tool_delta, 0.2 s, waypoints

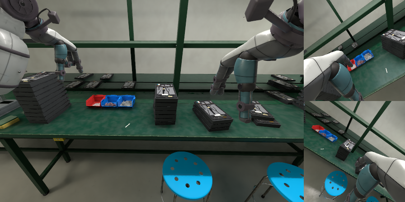R 205 152 295, 0 100 0, 2 0 100, 119, tips 21 -13 152, 30 130 154, 6 130 155. L -339 139 517, 0 100 0, -2 0 -100, 83, tips 21 14 152, 22 -125 154, 8 -54 95. Camera 507, 0 47 88, 100 0 0

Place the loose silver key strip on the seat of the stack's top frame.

R500500500 L508496511500501495493t500493501i499507500m500500498
